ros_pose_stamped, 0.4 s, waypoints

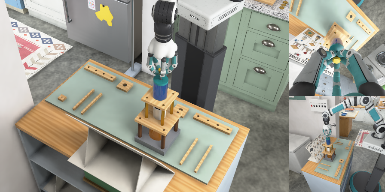R 577 317 412, 0 0 -100, 7 100 0, 16, tips 0 -15 146, 13 -5 146, 9 13 146, -11 14 146, -16 -6 146. Base. Camera 1360 1018 1333, -50 -50 -71, -72 69 2
pose: {position: {x: 0.5770, y: 0.3166, z: 0.4119}, orientation: {x: -0.036, y: -0.999, z: -0.002, w: 0.002}}
gripper: {position: 0.0160}
thumb: {thumb_x: 0.0000, thumb_y: -0.0150, thumb_z: 0.1460}
index: {index_x: 0.0134, index_y: -0.0046, index_z: 0.1458}
middle: {middle_x: 0.0090, middle_y: 0.0125, middle_z: 0.1457}
ring: {ring_x: -0.0108, ring_y: 0.0139, ring_z: 0.1459}
little: {little_x: -0.0162, little_y: -0.0060, little_z: 0.1459}
base: {forward: 0.0000, left: 0.0000, turn_left: 0.000}

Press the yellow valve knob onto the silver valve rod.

pose: {position: {x: 0.5764, y: 0.3172, z: 0.4074}, orientation: {x: -0.036, y: -0.999, z: -0.001, w: 0.002}}
gripper: {position: 0.0015}
thumb: {thumb_x: 0.0000, thumb_y: -0.0067, thumb_z: 0.1418}
index: {index_x: 0.0035, index_y: -0.0016, index_z: 0.1405}
middle: {middle_x: 0.0023, middle_y: 0.0052, middle_z: 0.1407}
ring: {ring_x: -0.0037, ring_y: 0.0033, ring_z: 0.1392}
little: {little_x: -0.0054, little_y: -0.0014, little_z: 0.1399}
base: {forward: 0.0001, left: 0.0000, turn_left: 0.000}
